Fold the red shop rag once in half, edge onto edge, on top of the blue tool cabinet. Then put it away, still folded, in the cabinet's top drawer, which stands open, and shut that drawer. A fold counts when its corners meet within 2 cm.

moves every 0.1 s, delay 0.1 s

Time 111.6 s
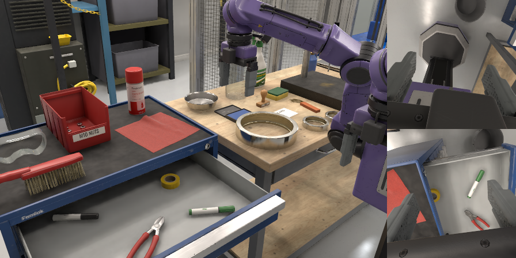C528 R532589484500600500560500420094e608564463 L588599391500600500441500581094e662571364

hold
R500498500 L500498500
R500494500e500494500 L500494500e500494500
R500487500e500487500 L500487500e500487500
R500479500e500479499 L500479500e500479500
R501471500e500473501 L501471500e500473501
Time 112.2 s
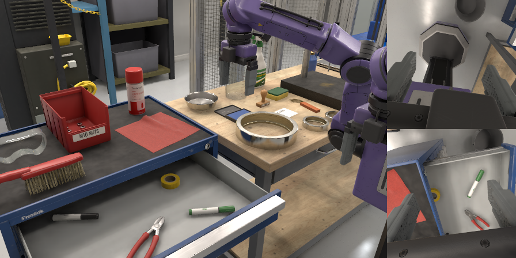C528 R532587484500600500560500420094e608562463 L588597391500600500441500580094e662570364

R501464500e499470504 L501465500e500469504
R500465500e500469504 L500465500e500469503
R500467500e500469502 L500467500e500469502
R500470500e500469501 L500469500e500470500
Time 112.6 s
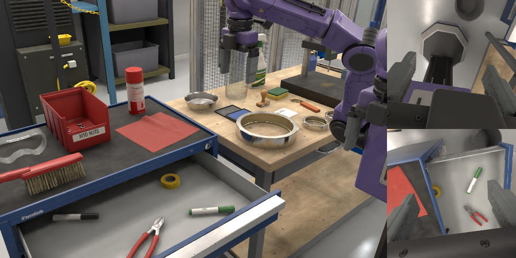C528 R532578484500600500560500420094e608554464 L588588391500600500441500581094e662562365

R500470500e500470500 L500470500e500470500
R500471500e500470499 L500471500e500470499
R500469500e500470500 L500469500e500470500
R500469500e500470500 L500469500e500469500
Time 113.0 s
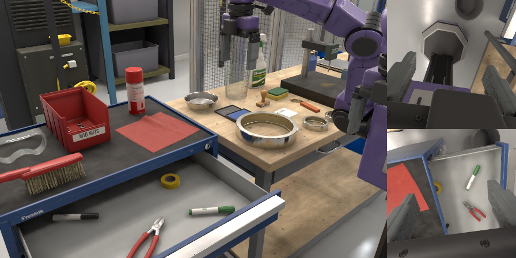C528 R532568484500600500560500420094e608543464 L588578391500600500441500581094e662550365

R500469500e500470500 L500469500e500469500
R500470500e500470500 L500470500e500470500
R500470500e500470500 L500470500e500470500
R500471500e500470499 L500471500e500470499
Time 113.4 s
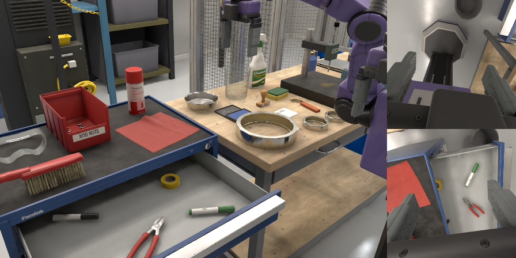C528 R532559484500600500560500420094e608536464 L588569391500600500441500581094e662543365

R500470500e500470499 L500470500e500470499
R501471500e501470499 L500471500e500470499
R501473500e501471498 L500474500e501471497
R501479500e501474496 L501479500e501474496
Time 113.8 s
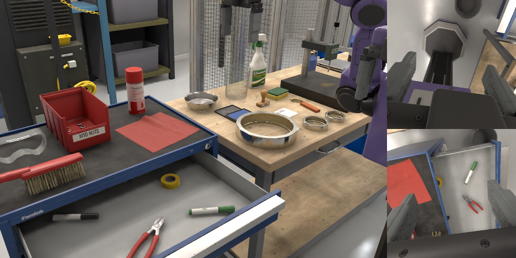C528 R532551484500600500560500420094e608527464 L588560391500600500441500581094e662534365

R500487500
hold
hold
hold
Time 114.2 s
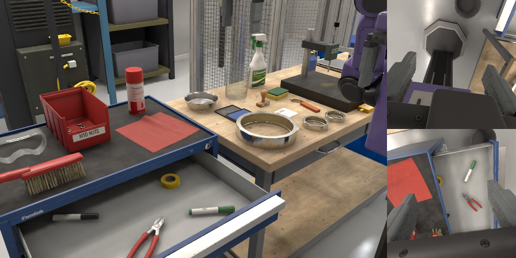C528 R532546484500600500560500420094e608520463 L588556391500600500441500581094e662528364

R500499500
L500499500
hold
hold
R496504500500495500500
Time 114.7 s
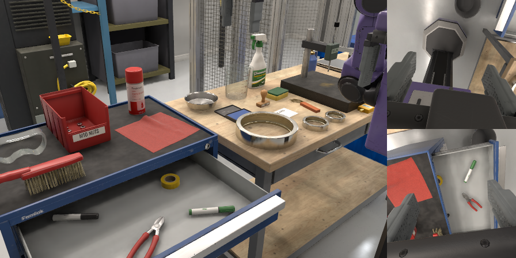C528 R532545484500600500560500420094e608520463 L588555391500600500441500581094e662528364

R490511501500489501500
R481521501501479501500
R472531502501471502500
R464539502501463502500e477510493
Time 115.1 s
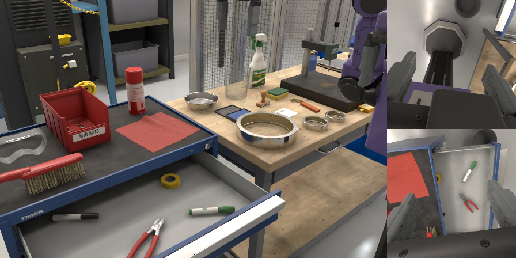C528 R529549484499600500569501428094e607521463 L588555391500600500441500581094e662528364

R459545502502457503500
R456548502502454503500
R455550502503452503500
R455550502503452503500e467516500
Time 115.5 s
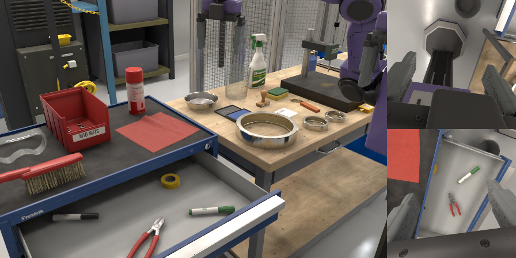C528 R517562485497600501593503463094e599524461 L588555391500600500441500581094e662528364

R454550502503451503500e466518501
R454550503504451503500e466520502
R454551503504451503500e465521505
R454551502504451504500e465523507
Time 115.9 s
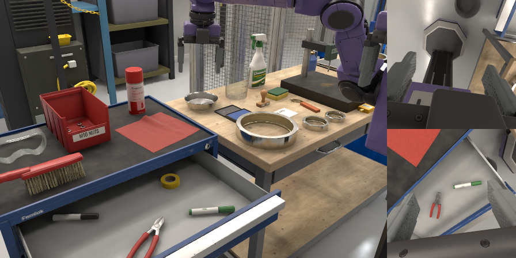C528 R502579486494600502598506520094e586530462 L588555391500600500441500581094e663528364

R454551502504452504500e465524509
R454550502505452503500e465527510
R454550502506452503500e464529512
R454550502506452503500e464532514
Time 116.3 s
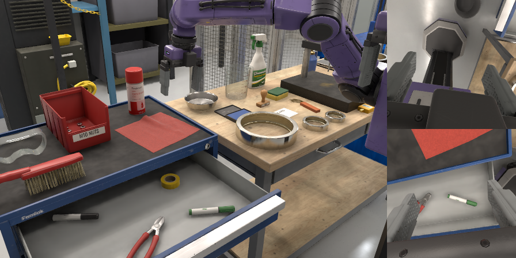C528 R488594487490599502576506565094e575538466 L588555391500600500441500581094e662528364

R455550502506452503500e465535515
R458546502506456503500
R462541502505460503500
R470533502504468502500
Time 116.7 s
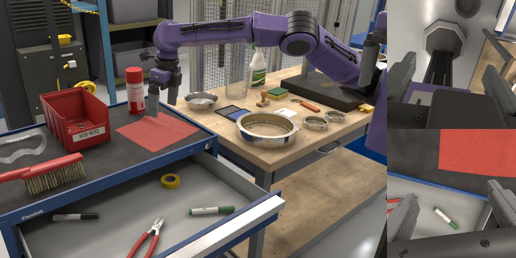C528 R475608487487599503538502592094e565548471 L588555391500600500441500581094e662528364

R477524501503476502500
R486515501502485502500
hold
hold
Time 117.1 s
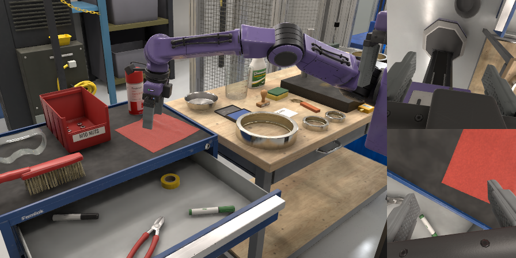C528 R470615488485599503518500598094e561554474 L587555391500600500441500581094e662528364

hold
hold
hold
R500509497500500499476
R500519494500500498460
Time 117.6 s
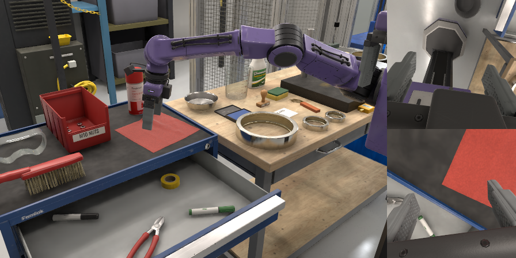C528 R469615488484599503517500599094e561554474 L588555391500600500441500581094e662528364

R500533489500499497460
R500541487500499497463
R500543488
R500540492e494520492
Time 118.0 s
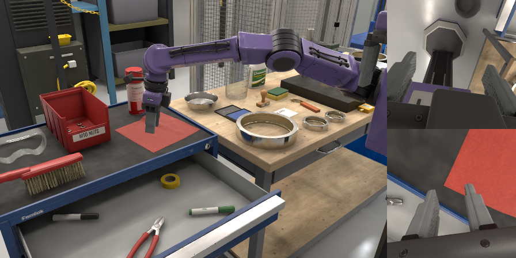C528 R469624485487599503516500599024e559560473 L588555391500600500441500581094e662528364

R500534495
R501527498
R500518499499500500500
hold
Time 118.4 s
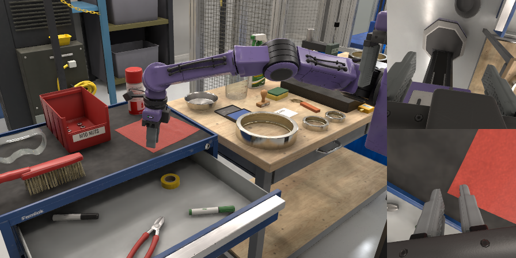C528 R469635483488599503516499599024e558564471 L588555391500600500441500581094e662528364

hold
hold
hold
hold
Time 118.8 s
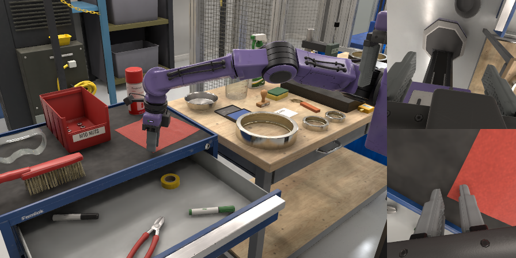C528 R469636483488599502516500599024e557565472 L588555391500600500441500581094e662528364

R501501500
R500503500
R500506500
R500507500
R500508500
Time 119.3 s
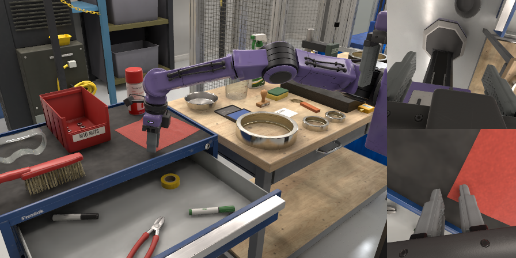C528 R469638483488599502516500599024e557566472 L588555391500600500441500581094e662528364

R500508500
R501508500
R501508500
R500500500
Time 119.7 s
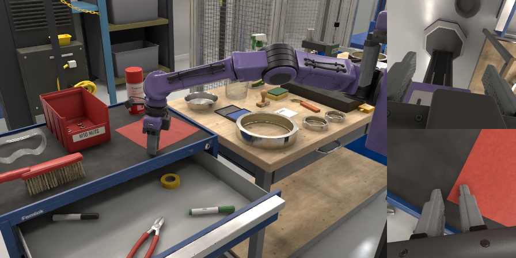C528 R469639483488599502516500599024e557566472 L588555391500600500441500581094e662528364

hold
hold
hold
hold
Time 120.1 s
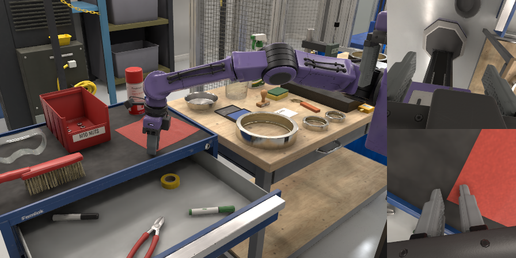C528 R469639483488599502516500599024e557566472 L588555391500600500441500581094e662528364

hold
R500501500
R500502501500500500491
R501502502
R501502504500500500486
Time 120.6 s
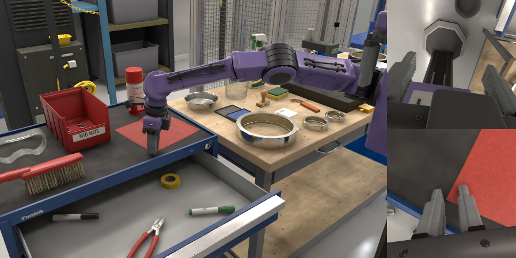C528 R469639483488599502516500599015e557566472 L588555391500600500441500581094e662528364

R501502506
R501502506500500500495
R501502507
R501502506
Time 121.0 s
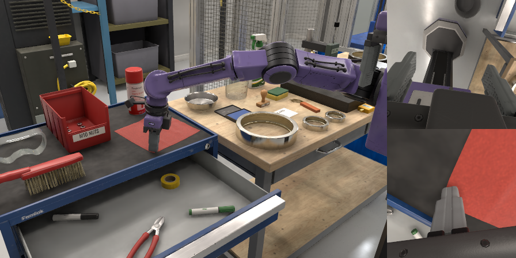C528 R470639485488599502516500599000e557565472 L588555391500600500441500581094e662528364

R500502505
R500501505
R500495510499501500500
R500488517497503500500
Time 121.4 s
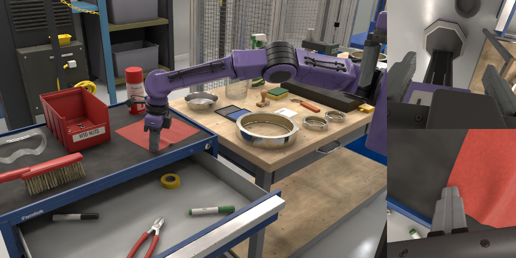C528 R470639486488599502516500599000e557565472 L588555391500600500441500581094e662528364

R500482524495504501500
R501478529494504501500
R502478532494504501500
R503480536494504502500
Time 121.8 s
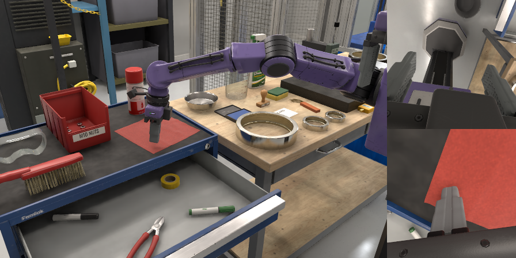C528 R470633494487599497520506598000e557561478 L588555391500600500441500581094e662528364

R505484539495505502500
R507489543495505502500e503488520
R510492549496505502500
R513494554497505502500
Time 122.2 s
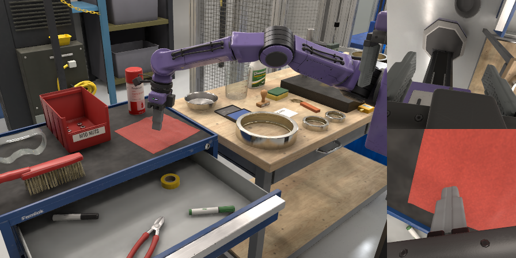C528 R471629504485599493524511596000e558558483 L588555391500600500441500581094e662528364

R516496559498505502500
R517497561498506502500e509483539
R518498559498507502500e511483541
R518498553497511503500e512483538
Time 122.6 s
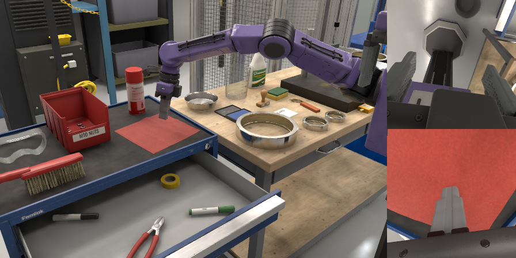C528 R476628522482598491529514595000e559554491 L588555391500600500441500581094e662528364

R516496540496519503500e511484525
R513492527493529503500e511484513
R511486514490538503500e512481502
R513481505487542503500e514477495
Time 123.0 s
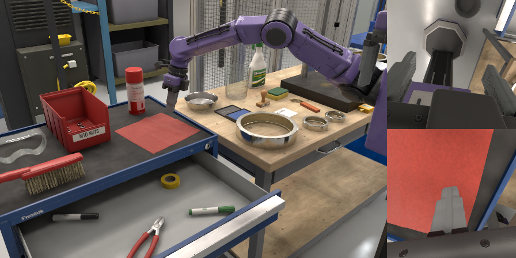C528 R481627534477597490547520586000e563549501 L588555391500600500441500581094e662528364

R521480503487539502500
R531483503487532502500
R538488499490523501500
R540494492492515501500
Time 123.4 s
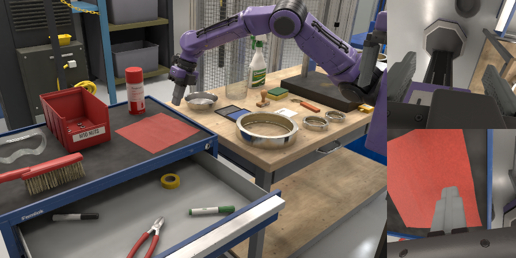C528 R488621535470594487577532556000e570538499 L588555391500600500441500581094e662528364

R536502481493511501500
R531510472493511500500e519480483
R525516469493513499500e513486481
R520520470493515498500e508492481
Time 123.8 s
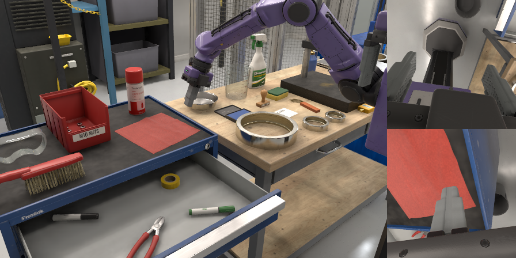C528 R498622529467593484583537543000e576531494 L588555391500600500441500581094e662528364

R517523475493516498500
R514526480494517497500
R512528485494516497500
R510527489495515497500
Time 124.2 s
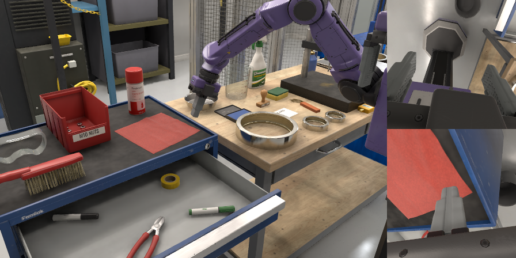C528 R502629522466593483589537528000e577530491 L588555391500600500441500581094e662528364

R507520492496511498500
R504512496
hold
hold
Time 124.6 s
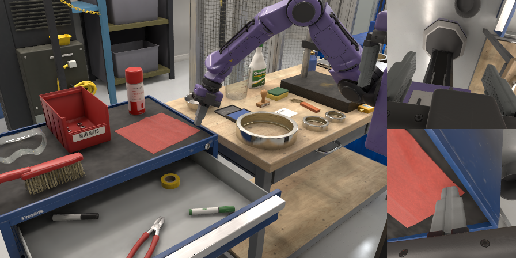C528 R504635520466593483592536516000e576531491 L588555391500600500441500581094e662528364

hold
hold
R496492495502496499500
R490483490504492498510
R482475481507483497508e497503477
